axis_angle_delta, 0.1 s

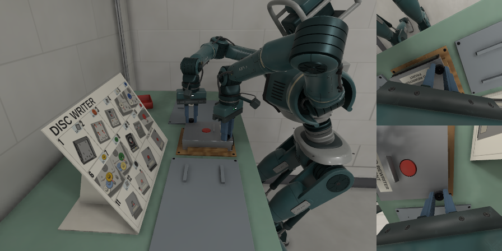R 451 76 55, 0 1 -100, 99 17 0, 21. L 319 202 56, 0 0 -100, 60 80 0, 20. Base. Camera 385 914 448, 8 -89 -45, -100 -9 -1

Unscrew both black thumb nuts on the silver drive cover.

right position: 0.1 -0.1 0.1; rotation: 0.01 -0.02 1.00 27.5; gripper: 1.1
left position: 0.0 0.0 0.0; rotation: 0.00 0.00 1.00 27.5; gripper: 1.1
base: 0.0 0.0 0.0
